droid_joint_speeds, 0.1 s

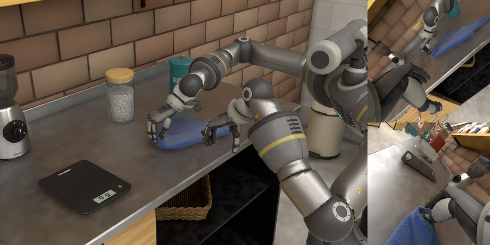R joints -51 138 77 96 62 -42 46, 792 -113 432, 16 7 -98, 90 39 18, 0, tips 16 33 105, 18 45 106, 7 44 106, -11 38 102, -24 40 92. L joints 98 44 -39 121 77 -93 19, 620 119 537, 0 0 -100, -71 71 0, 57, tips 13 -5 104, 17 -75 106, 3 -74 106, -11 -75 102, -24 -77 91. Torso joints 125. Camera 794 1092 1093, -6 -89 -45, -100 7 1

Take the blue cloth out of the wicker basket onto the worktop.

[0.07, 0.02, -0.10, -0.15, 0.72, 0.34, -1.01, 1.00, 0.000, 0.000, 0.000, 0.000, 0.000, 0.000, 0.000, 0.000, 0.000, 0.000, 0.000, 0.000, 0.000, 0.000, 0.000, 0.00, 0.00, 0.00, 0.00, 0.00, 0.00, 0.00, 0.29, 0.000, 0.000, 0.000, 0.000, 0.000, 0.000, 0.000, 0.000, 0.000, 0.000, 0.000, 0.000, 0.000, 0.000, 0.000, 0.000]
